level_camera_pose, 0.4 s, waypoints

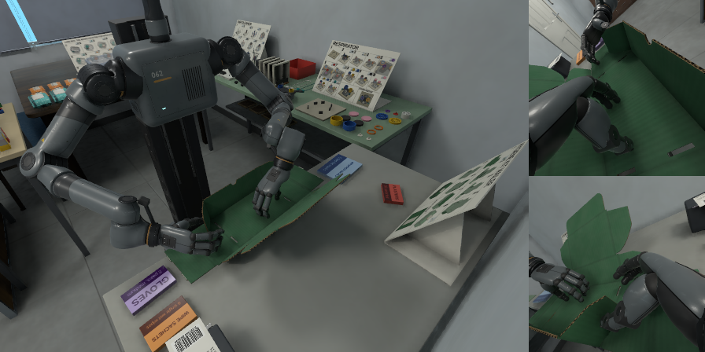R -182 609 533, 67 38 64, 70 -4 -71, 69, tips 16 3 123, 27 89 125, 6 89 125, -16 90 121. L -10 639 657, 2 100 0, 67 -1 75, 68, tips 17 -5 123, 27 -89 125, 6 -89 125, -16 -89 121. Base. Camera 1458, -2 62 78, 100 4 0
R455652383567538564570496429069t500500500i500500500m500500500r500500500 L497660414502600500567499575068t500500500i500500500m500500500r500500500 B500500500

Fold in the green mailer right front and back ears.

R458652383567538564570496429067t501502500 L497663415503600504567495574071m500495502
